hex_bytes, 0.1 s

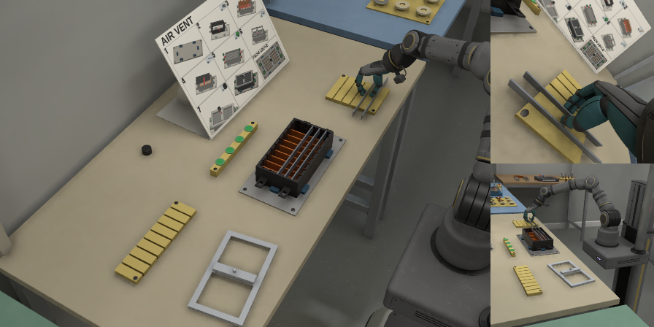R 329 1037 1299, 0 100 0, -86 0 51, 12, tips 12 27 104, 19 52 105, 6 52 105. Base. Camera 1922, -1 71 70, 100 2 0

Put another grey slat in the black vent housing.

800800800800800800E107FF81C7FF80E7E67FE8007E6800800800800
